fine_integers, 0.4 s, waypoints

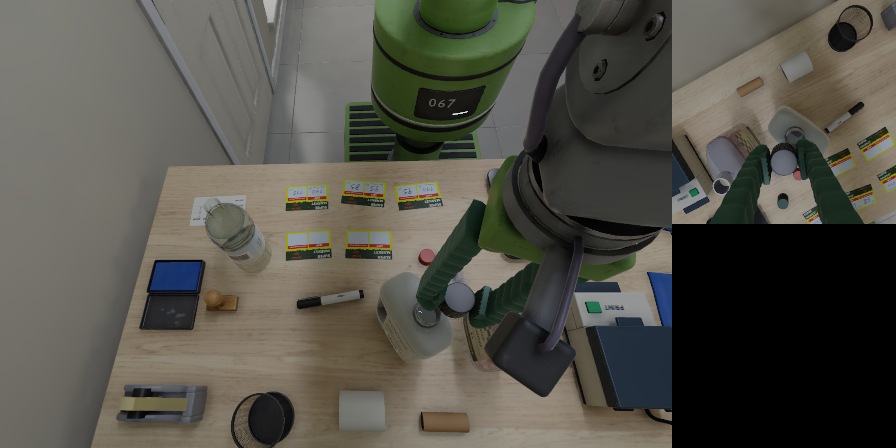R 701 -102 301, 0 0 -100, -35 -94 0, 34. Camera 787 -214 681, -43 -6 -90, -2 100 -6
70145,-10230,30064,30922,-5549,78,3352

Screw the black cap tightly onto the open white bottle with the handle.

70642,-12279,28943,30837,-6046,54,29
